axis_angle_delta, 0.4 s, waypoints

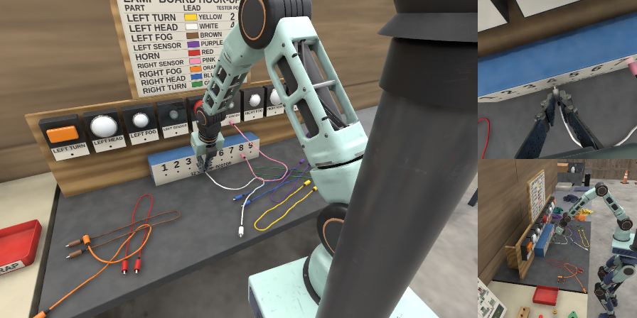R 619 145 58, 43 6 -90, 14 -99 0, 13. Base. Camera -158 268 558, 81 -28 -52, -33 -94 -1

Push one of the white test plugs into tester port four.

position: 1.7 0.3 0.1; rotation: 0.29 -0.92 0.26 0.2; gripper: 0.0
